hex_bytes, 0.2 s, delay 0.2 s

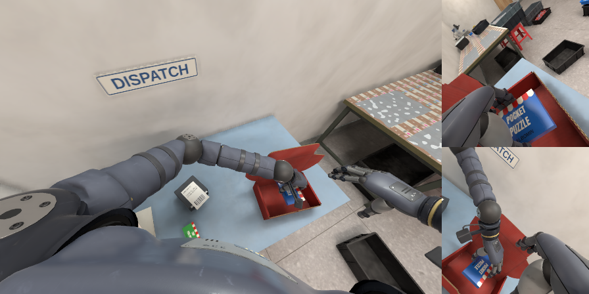R 357 417 131, -7 98 20, -40 -21 89, 96, tips 15 -12 123, 21 106 124, 4 107 125, -12 107 122, -28 104 102. L 300 634 218, 0 100 -1, -98 -1 -22, 74, tips 15 -6 125, 20 -95 125, 4 -95 125, -12 -95 122, -28 -91 109. Base. Camera 1566, 0 82 57, 100 0 0

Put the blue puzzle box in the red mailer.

800800800800800800000800800800800800800800800800800800800800800800800800800800800800628800800800800800800800800800800800800800800800800800800
